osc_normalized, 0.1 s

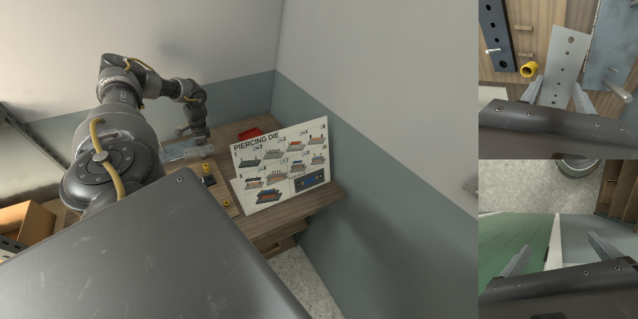R 523 -344 353, -1 0 -100, 0 100 0, 110. L 373 666 89, -3 -1 -100, 40 92 -2, 56. Base. Head 52 48. Camera 124 60 722, 41 53 -75, 78 -62 -1

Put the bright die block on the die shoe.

[0.019, 0.001, -0.009, 0.000, 0.004, 0.000, -1.00, 0.015, 0.000, -0.005, 0.000, 0.004, 0.000, 0.19, -0.007, 0.000, 0.003, 0.000, 0.000]
